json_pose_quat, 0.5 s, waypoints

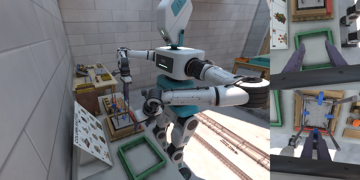R 404 -74 989, 1 0 -100, 3 -100 0, 11. L 423 242 960, 5 -42 -91, -99 -11 0, 60. Base. Camera 632 719 1439, -32 -84 -44, -93 37 -3
{"right": {"position": [0.404, -0.074, 0.989], "rotation": [0.002, -1.000, -0.014, -0.003], "gripper": 0.011}, "left": {"position": [0.423, 0.242, 0.960], "rotation": [0.145, 0.729, -0.650, 0.162], "gripper": 0.060}, "base": [0.000, 0.000, 0.000]}

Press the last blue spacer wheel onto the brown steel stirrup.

{"right": {"position": [0.400, -0.075, 0.983], "rotation": [0.001, -1.000, -0.014, 0.001], "gripper": 0.000}}
